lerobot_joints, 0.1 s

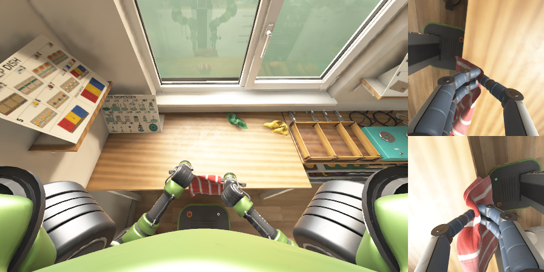R joints -42 -36 124 -39 -61 -119, 285 -135 869, 10 -2 -99, -98 15 -10, 0, tips 0 -9 146, 12 8 148, -12 7 147. L joints -36 -25 124 -26 -71 -136, 324 97 897, -2 0 -100, 99 10 -2, 0, tips 0 11 145, 12 -1 145, -12 0 146. Torso joints 717. Base. Head 0 58. Camera 99 -1 1708, 53 0 -85, 0 -100 0
{"right_j1.pos": -41.6, "right_j2.pos": -36.0, "right_j3.pos": 124.1, "right_j4.pos": -39.1, "right_j5.pos": -61.0, "right_j6.pos": -118.9, "right_grip.pos": 0, "right_thumb_x.pos": 0.0, "right_thumb_y.pos": -9.4, "right_thumb_z.pos": 146.0, "right_index_x.pos": 11.5, "right_index_y.pos": 7.8, "right_index_z.pos": 148.3, "right_middle_x.pos": -11.5, "right_middle_y.pos": 7.3, "right_middle_z.pos": 147.5, "left_j1.pos": -36.0, "left_j2.pos": -24.7, "left_j3.pos": 124.2, "left_j4.pos": -26.1, "left_j5.pos": -70.6, "left_j6.pos": -136.0, "left_grip.pos": 0, "left_thumb_x.pos": 0.0, "left_thumb_y.pos": 10.7, "left_thumb_z.pos": 144.6, "left_index_x.pos": 11.5, "left_index_y.pos": -0.6, "left_index_z.pos": 145.4, "left_middle_x.pos": -11.5, "left_middle_y.pos": -0.1, "left_middle_z.pos": 146.2, "t1.pos": 717.0, "forward.pos": 0.0, "left.pos": 0.0, "turn_left.pos": 0.0, "pan.pos": -0.1, "tilt.pos": 58.0}

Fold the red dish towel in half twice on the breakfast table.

{"right_j1.pos": -38.9, "right_j2.pos": -32.9, "right_j3.pos": 120.5, "right_j4.pos": -44.0, "right_j5.pos": -57.6, "right_j6.pos": -117.1, "right_grip.pos": 0, "right_thumb_x.pos": 0.0, "right_thumb_y.pos": 21.8, "right_thumb_z.pos": 125.7, "right_index_x.pos": 11.5, "right_index_y.pos": -20.5, "right_index_z.pos": 132.9, "right_middle_x.pos": -11.5, "right_middle_y.pos": -18.7, "right_middle_z.pos": 133.2, "left_j1.pos": -31.0, "left_j2.pos": -19.8, "left_j3.pos": 119.6, "left_j4.pos": -23.8, "left_j5.pos": -68.5, "left_j6.pos": -140.8, "left_grip.pos": 0, "left_thumb_x.pos": 0.0, "left_thumb_y.pos": -16.4, "left_thumb_z.pos": 128.3, "left_index_x.pos": 11.5, "left_index_y.pos": 19.9, "left_index_z.pos": 133.5, "left_middle_x.pos": -11.5, "left_middle_y.pos": 22.7, "left_middle_z.pos": 133.0, "t1.pos": 717.0, "forward.pos": 0.0, "left.pos": -0.1, "turn_left.pos": 0.0, "pan.pos": -0.1, "tilt.pos": 58.0}
